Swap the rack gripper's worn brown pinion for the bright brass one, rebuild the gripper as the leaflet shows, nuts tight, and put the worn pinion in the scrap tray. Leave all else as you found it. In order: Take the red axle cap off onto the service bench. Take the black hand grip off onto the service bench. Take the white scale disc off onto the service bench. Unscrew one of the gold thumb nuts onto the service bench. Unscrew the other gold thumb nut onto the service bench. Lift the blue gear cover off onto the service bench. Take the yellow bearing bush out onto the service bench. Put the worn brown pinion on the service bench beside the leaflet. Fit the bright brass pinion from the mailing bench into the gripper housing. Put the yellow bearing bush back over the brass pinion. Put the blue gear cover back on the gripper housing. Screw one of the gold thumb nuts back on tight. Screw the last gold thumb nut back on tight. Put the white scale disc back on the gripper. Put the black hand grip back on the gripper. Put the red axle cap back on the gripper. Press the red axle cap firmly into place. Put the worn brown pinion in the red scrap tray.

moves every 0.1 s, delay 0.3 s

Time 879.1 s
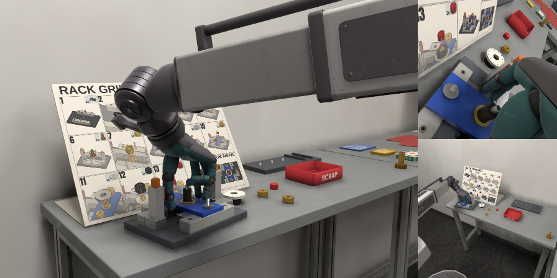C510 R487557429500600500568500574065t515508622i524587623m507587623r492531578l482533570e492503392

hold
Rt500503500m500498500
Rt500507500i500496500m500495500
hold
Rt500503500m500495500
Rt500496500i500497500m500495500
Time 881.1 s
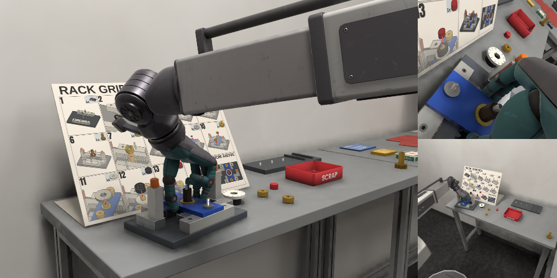C510 R487558429500600500568500574050t515515622i523580623m506580623r492529570l484531561e492504392

R500500501
R500499501
R500497502r500500497
R500496502
R501495501
R501494501
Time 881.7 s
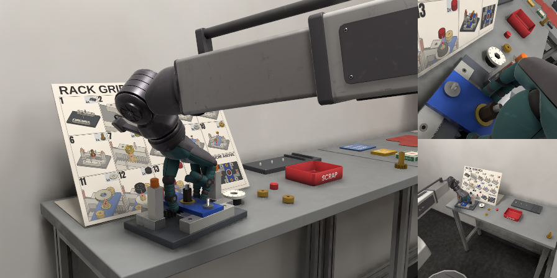C510 R487558429500600500568500574050t515515622i523580623m506580623r492528565l483531557e492504392

R500493501
R500493501
R501491501
R501490501
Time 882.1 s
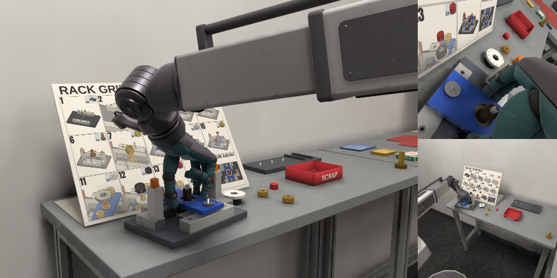C510 R487556429500600500568500574050t515515622i523580623m506580623r492528564l483531557e492502392

R500490501
R500491501
R500490501
R500489501
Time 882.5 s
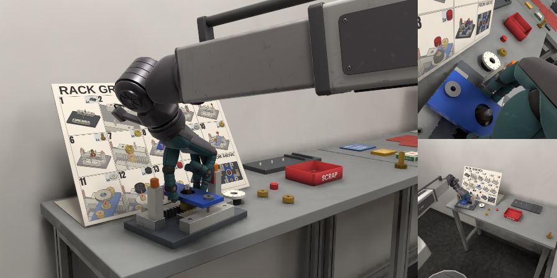C510 R487553429500600500568500574050t515515622i523580623m506580623r492528564l483531557e492499392

R500488501
R500489501
R501493501
hold
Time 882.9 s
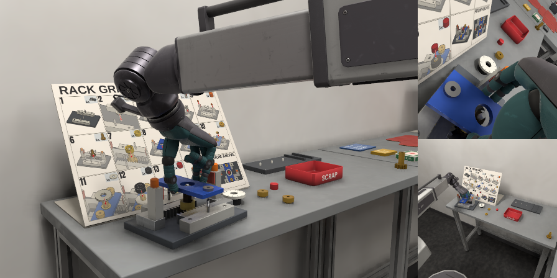C510 R487548429500600500568500574050t515515622i523580623m506580623r492528564l483531557e492496392

hold
hold
R503489502
R507478505
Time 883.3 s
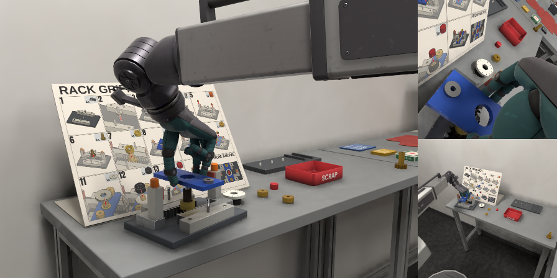C510 R487546429500600500568500574050t515515622i523580623m506580623r492528564l483531557e492493392

R517475511
R526479519
R533488526
R536497530
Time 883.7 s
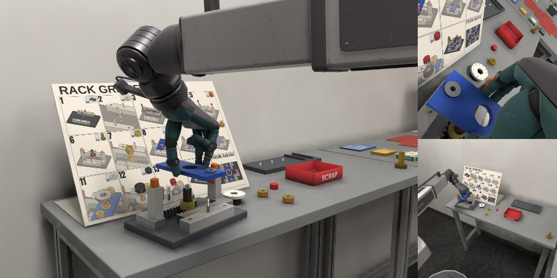C510 R489540430500600500568500574050t515515622i523580623m506580623r492528564l483531557e493489393

R539505531500499499500
R540508531
R541510531
R541511531
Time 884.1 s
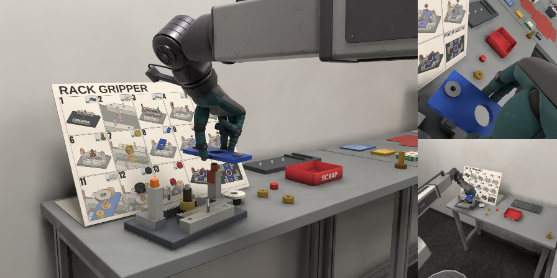C510 R503536441499600500567501574050t515515622i523580623m506580623r492528564l483531557e505485400

R540514531
R539519530
R535526527
R529531523500499500500
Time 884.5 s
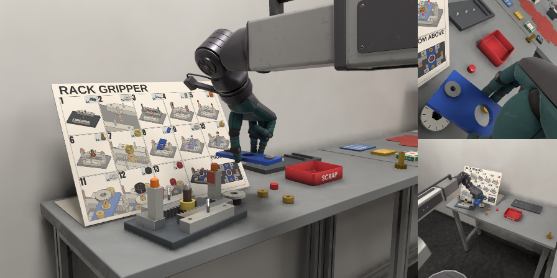C510 R520541453500600499567501574050t515515622i523580623m506580623r492528564l483531557e519488411

R519531515
R510527508
R503516503
hold
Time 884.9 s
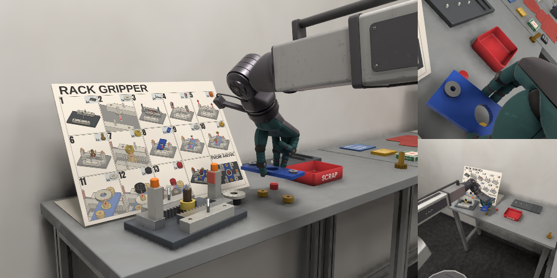C510 R534552464500600499566501575050t515515622i523580623m506580623r492528564l483531557e531497420

R500500500
hold
R500501500
R500507501
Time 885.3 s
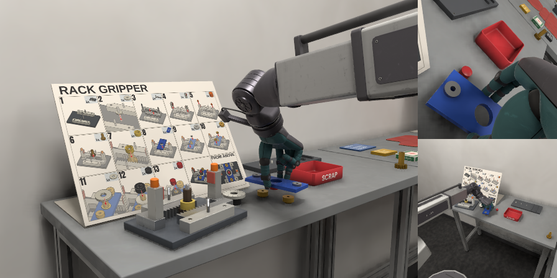C510 R535558465500600499566501575050t515515622i523580623m506580623r492528564l483531557e534503422

R500512500
R500513500
R500510500
hold
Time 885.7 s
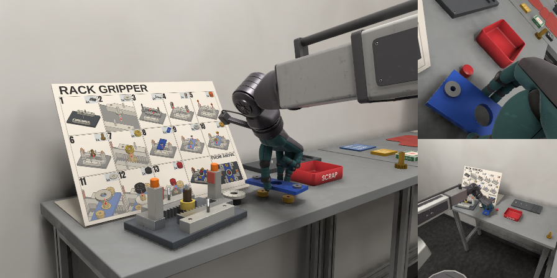C510 R535560465500600499566501575050t515515622i523580623m506580623r492528564l483531557e534504422

hold
hold
R500500500t501523494i500489499m499485496
R500500500500499500500t500508499i500496500m500495499r500500499
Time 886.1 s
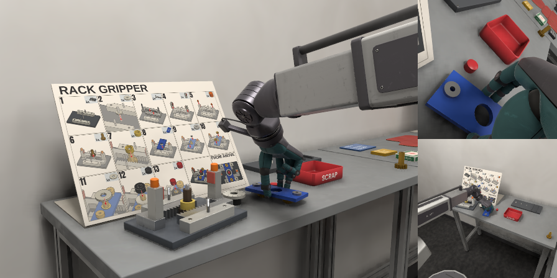C510 R535563465500600499566500575050t515515622i523580623m506580623r492528564l483531557e534508422

Rt500499500i500501500m500501500r500500499
R500500501500500500500r499500500
Rt500499500i500501500m500501500r499500500
R500498500r500500499
R499489499500499500500t500498500i500503500m500503500r500500499
R495480497500496500500t500494499i500506500m500506500r500500503l500500503
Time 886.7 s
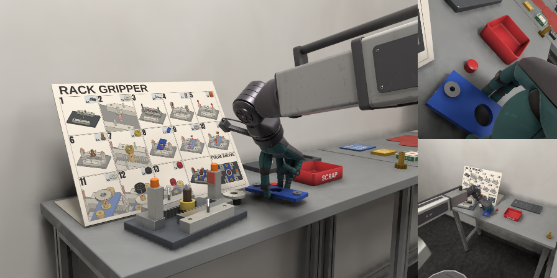C510 R535563465500600499566501575054t515513622i524581623m506582623r492528564l483531557e534508422

R486476491500488500500t500493500i500507500m500508500r500499505l500500505
R477477484500479500500t500496500m500505500r499502508l500501510
R468479476500470500500r500501506l500501506
R462481470500464500500
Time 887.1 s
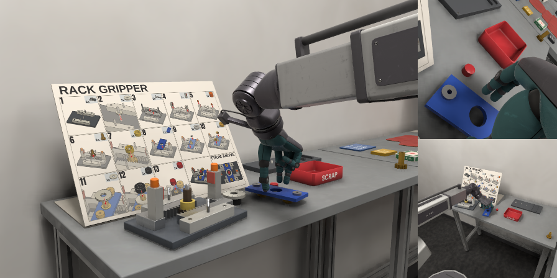C510 R534558464500600499562501578063t515508622i524586623m506586623r492528566l483531558e534504421

R459481468500461501500r500501503l500501502
R459481468500461501500l500501502
R459482469500461501500r499501503l500501502
R457484468500460501500r499501503l500501505
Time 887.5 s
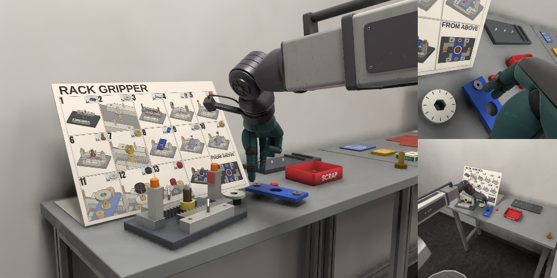C510 R520549453501600500522500597068t515506622i524590623m506589623r492529573l482531565e533496408

R457490468499460501500l500500504
R458497468499461501500r500501501
R464508475499466501500
R471519482499474502500
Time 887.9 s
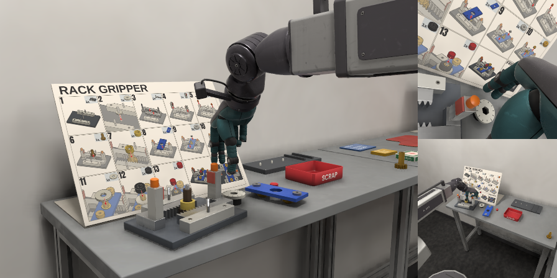C510 R503542439501600501466500594069t515506622i524590623m506589623r491531578l482532569e532490397

R482526489499484502500
R491528494499492501500
R496518498
R499507500
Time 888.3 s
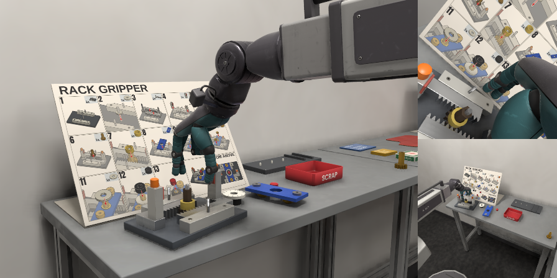C510 R490544430501600501432500573069t515506622i524590623m506589623r491531579l482532570e529492394

hold
hold
R500501501500499500500
hold
R500504502t500503500i500498500m500497500
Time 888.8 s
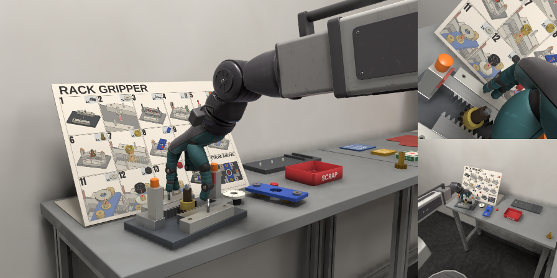C510 R487552428500600500427500568068t515507622i524590623m506589623r491531579l482532570e528498394

R500509502t500506500i500494500m500493500
R499512502t500509500i500492500m500490500
R499511502t500509500i500490500m500490500
R499508501i500495500m500495500
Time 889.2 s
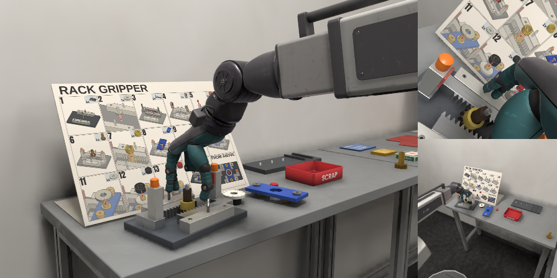C510 R487553428500600500426500567067t515507622i524589623m506589623r491531579l482532570e528499395

R500504501t500503500i500495500m500496500
Rt500500499i500496500m500495499r500500498
Rt501512497i499490499m500489497r500499496l501500497
Rt502525492i499484497m500485495l501499496
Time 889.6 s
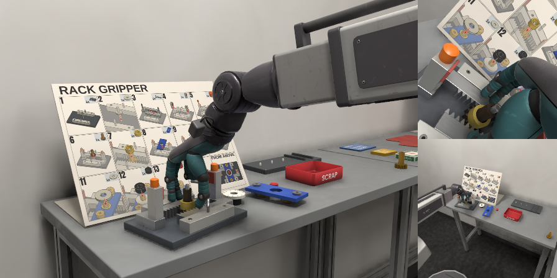C510 R487557428500600500426500567046t515518622i524579623m506578623r491531579l482532570e527502395

Rt500497501i500499500m500500501r500500501l500500501
Rt499491502i501501501m500502502
Rt500497502i500505501m500504502r500500501
Rt501510498i500498500m500497499r500499497l501500499
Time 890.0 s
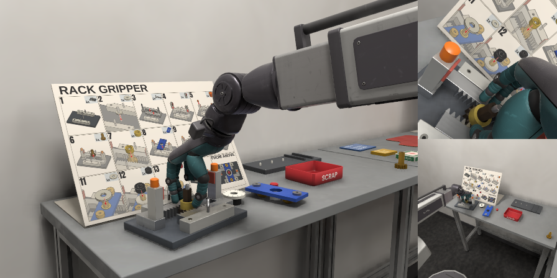C510 R487557428500600500426500567032t515524621i523572622m506570621r491531577l482532568e527502395

Rt501518496i499494499m500493498r500499496l502499496
Rt499500501i500498500m500499501r500500501l500501501
Rt499495502i501498501r500501502
Rt500501500i500502500m500501500r500501501
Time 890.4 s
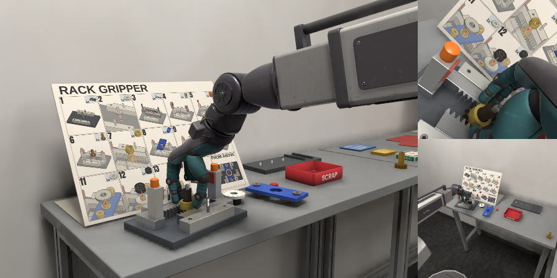C510 R487557428500600500426500567029t516526621i523571623m506569622r491531578l482532569e527502395

Rt501511497i500496499m500495498r500499497l501500499
Rt502518494i499492498m500491497r500499496l501499496
Rt501517495r500499496l502499496
Rr500499496l502499496
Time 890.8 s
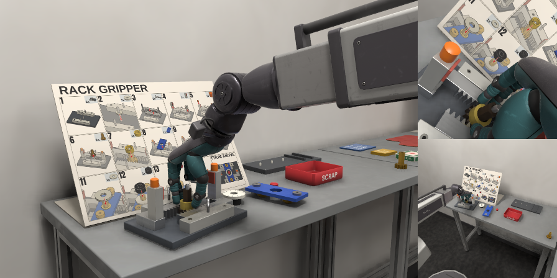C510 R487557428500600500426500567027t515526622i524568623m506568623r491531578l482532569e527502395

Rr500499496l501500496
Rr500499496l501499496
Rr500499496l501499496
Rr500499496l501500496
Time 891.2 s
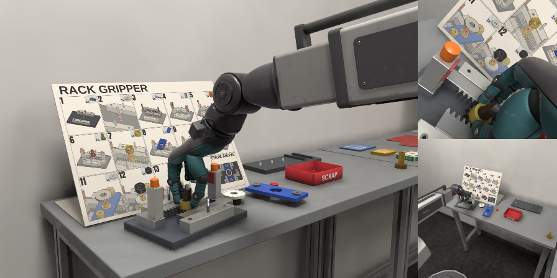C510 R487557428500600500426500567020t515530621i524566623m506565622r492530574l483531565e527502395

hold
Rr500499496
R500500501r500500496l500500498
R500498501
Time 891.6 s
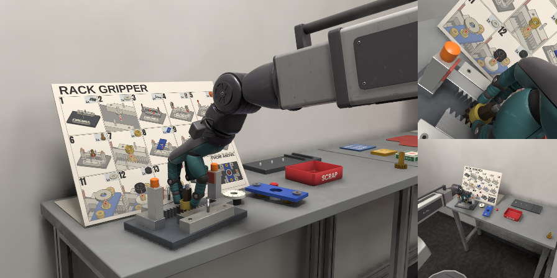C510 R487557428500600500426500567020t515530621i524566623m506565622r492529570l484530560e527502395

R500496501
R500495502r500500497
R500493502
R500490502
R499486502
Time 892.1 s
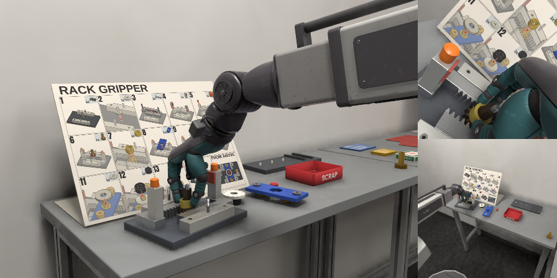C510 R487556428500600500426500567020t515531621i524566623m506565622r492528566l484531556e528502395

R500484502
R501485501
R501485501
R500485501
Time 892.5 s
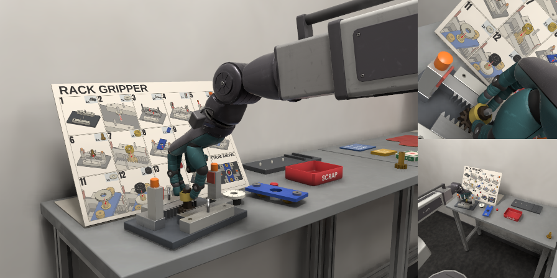C510 R487552428500600500426500567020t515530621i524566623m506565622r492528565l483531556e528498395

R500488501
hold
R500499501
hold
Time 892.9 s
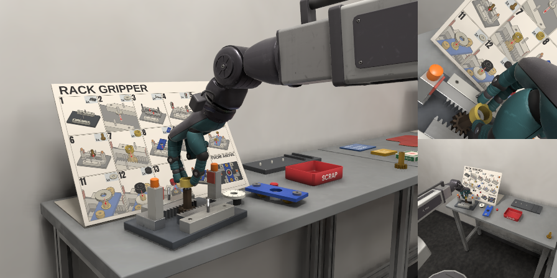C510 R487546429500600500426500567020t515531621i524566623m506565622r492528565l483531556e528493395

hold
R502488502t502514495
R506476505500500501500
R517475512
R529482520500500501500
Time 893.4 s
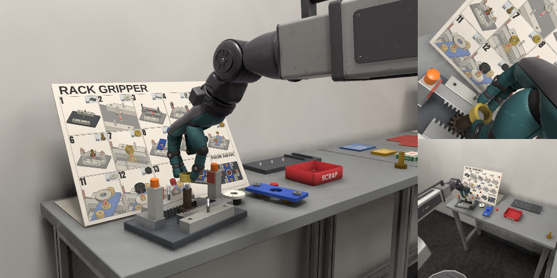C510 R487544429500600500426500567020t515531621i524566623m506565622r492528565l483531556e528492395

R539493527
R545504530500500501500
R546513531
R545519531500500501500
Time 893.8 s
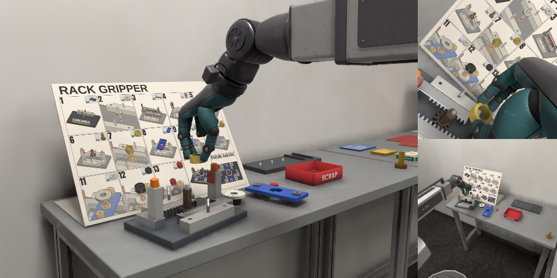C510 R494535433499600500426499567020t516531621i524566623m506565622r492528565l483531556e534485398

R545521531
R545522531
R544522530500501500500
R543523529
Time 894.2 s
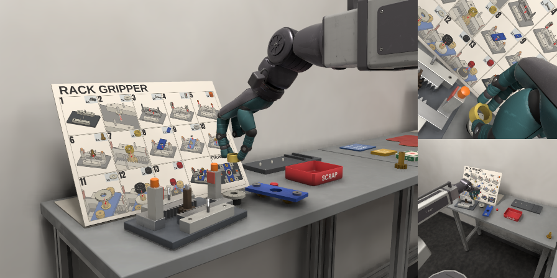C510 R513539446497600500426498567020t516531621i524566623m506565622r492528565l483531556e550488409

R542523529501500500500
R541524529501500501500
R540524528
R536523526
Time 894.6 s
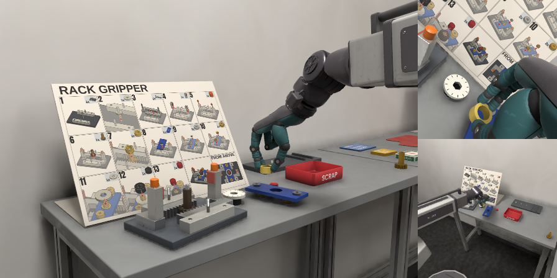C510 R529547457496600500426497567020t516531621i524566623m506565622r492528565l483531556e565496419

R525522519500500500500
R513519510
R505514504500500500500
R501510502
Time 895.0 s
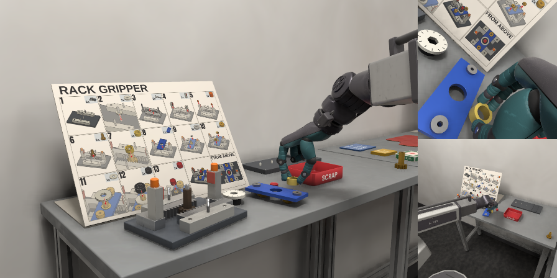C510 R548558470494600501426495567020t516531621i524566623m506565622r492528565l483531556e579505430

R499505501
R499502500
hold
hold
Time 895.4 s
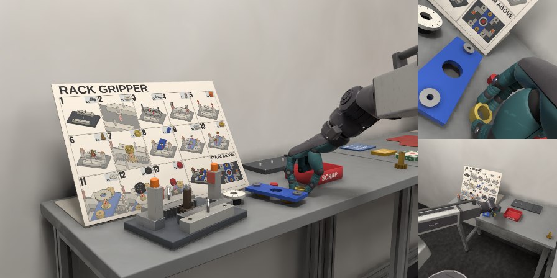C510 R552564472494600500426495567020t516531621i524566623m506565622r492528565l483531556e582510433

hold
R499501500500501500500t502511497i499495499m500495499
R499500500500501499500t501504499i500498500m500498500r500500499
Rt500499500i500501500m500501500r500500499
R499500501500500498500r499500500
Rt500499500i500501500m500501500r499500500
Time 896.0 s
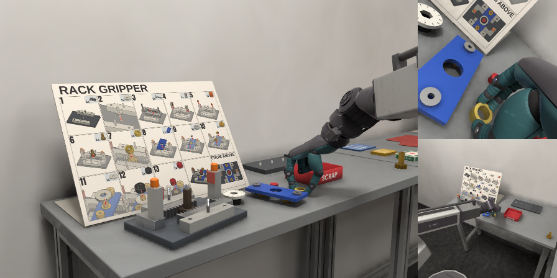C510 R552565472494600501427495568020t516531621i524566623m506565622r492528565l483531556e582511432

R500497501499500498500i500501500m500501500r500500499
R500488501499500498500t500497500i500503500m500503500r500500499
R500478500500499498500t499492500i500507500m500507500r500500503l500499503
R500473500500500498500t499491500i500508500m500508500r500501506l499500508
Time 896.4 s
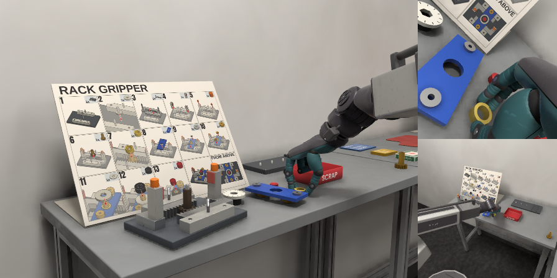C510 R551565472496600501427497568023t516529622i524568623m506567622r492528565l483531556e581510432

R499475501500500498500i500505500r500501506l499500507
R499485502r500503506l499502510
Rr500502505
Rr499502504
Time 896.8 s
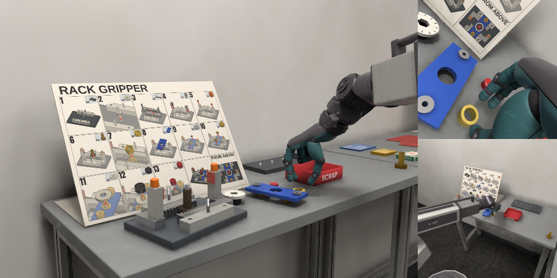C510 R552557472499600500426499568036t515522622i524574623m506573622r492528568l483530559e580503432

Rr499501503
R500500500l500501502
Rt500497501i499504500m500497499r500500501
Rt500488502i497513499m499485494
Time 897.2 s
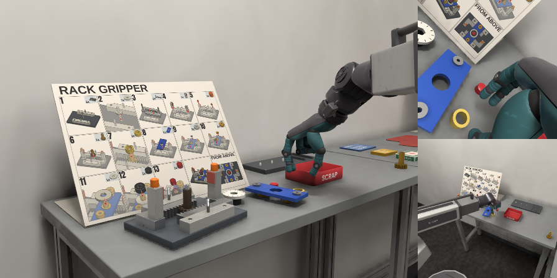C510 R552553473500600500426500568041t515520622i524576623m506576622r492531576l482532568e580500432

Rt500478501i495522497m498474483
Rt500475500i493522496m500467469
Rt500482498i494515496m502476472l501500501
hold
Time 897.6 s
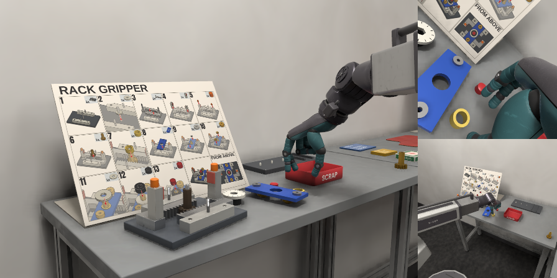C510 R552553472500600500426500568045t515516623i523581623m506571621r491532578l481532570e580500432

Rm500496493
hold
R498499500t500503500i500499500
R494491497500501500500t500506500i500496501m500500499
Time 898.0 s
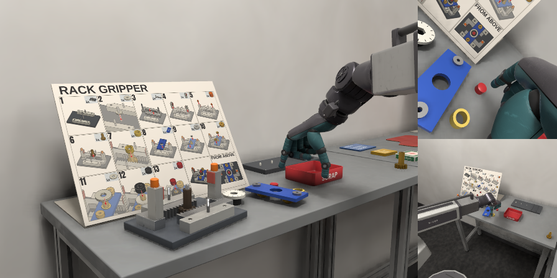C510 R552553472500600500426500568064t515491622i516603619m507537589r491532578l482532570e580500432

R488483493500503500500t500509500i500493502
R475481485500505500500t500510500i500491503
R464483478500508500500t500511500
R457485473500509500500t500511500i500494501
R456487472500510500500t500511500i500494501
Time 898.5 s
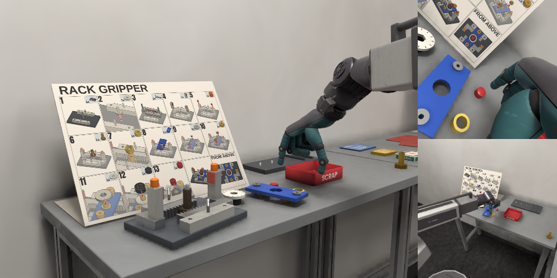C510 R550550471500600500428500569057t515496622i515600620m506537587r491532578l482532570e578497430

R457489471499510500500t500508500i499492501
R458489470499510500500t500506500i499493501
R458489470500510500500t500504500i500491501
R458490471500510500500t500504500i500490500
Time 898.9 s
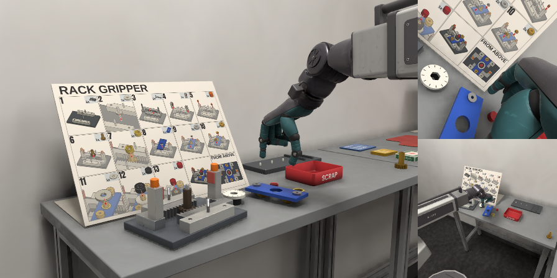C510 R535544462500600500435500576041t515508622i515592622m506537587r491532578l482532570e563491418

R457491471500510501500t500504500i500489500
R456492471500510501500t500505500i500490500
R455494472500510500500t500506500i500496500
R456499473499509500500t500506500i500497500
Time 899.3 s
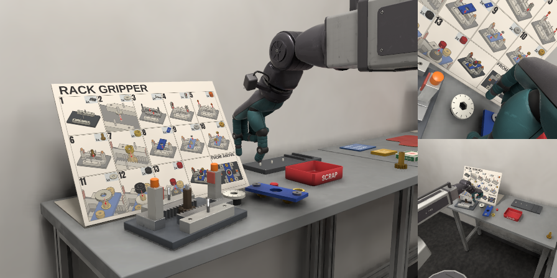C510 R516539448500600500449500586027t515516622i515580623m506537587r491532578l482532570e547487405

R460508476499509500500t500499499i500495499
R466517479500508501500t500499500i500499500
R478524486500505501500t500501500
R488525493t500505500i500499500
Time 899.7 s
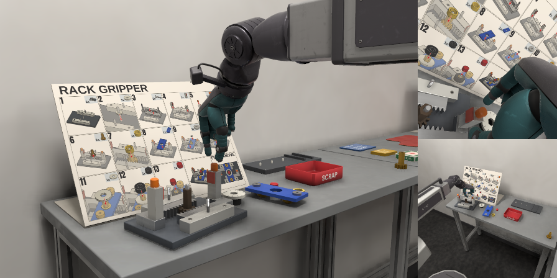C510 R497536435500600500462500593016t515523622i515571623m506537587r491532578l482532570e529485393

R496516498t501511498i501490499m500498496r500499496l501499497
R499506500t500501500i500501500m500499500r500499500l500500501
Ri500503500m500500501
Rr500500501l500501502
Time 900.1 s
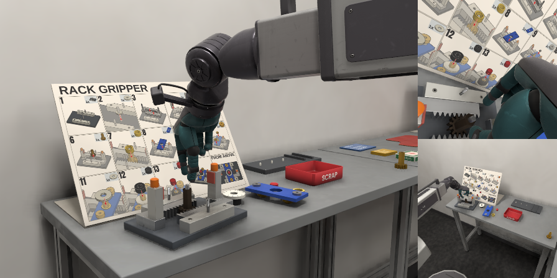C510 R487545429500600500470500595014t515524622i515570623m506537587r491532578l482532570e519492388

hold
hold
hold
R501500502
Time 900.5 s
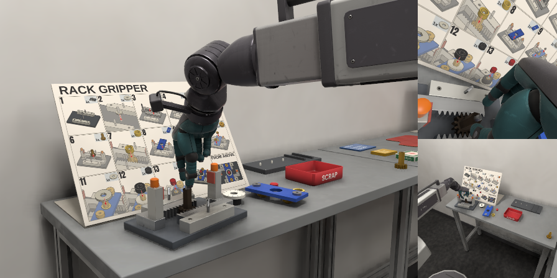C510 R487546428500600500469500595012t515525622i515569623m506536587r491531578l482532570e518494387

hold
R500500501
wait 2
R501507502500493500500
R501515502500486500500
R501519502500483500500
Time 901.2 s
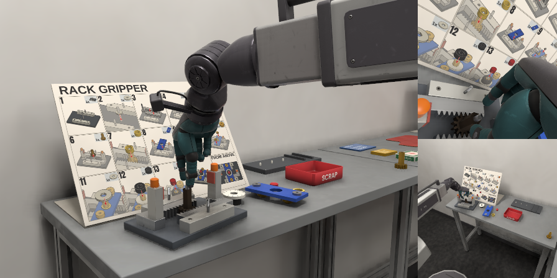C510 R487546428499600500469500595013t515525622i515569623m506536587r491531578l482532570e518494388

R501518502500483500500
R501514501500487500500
R501509501500491500500
R500504500
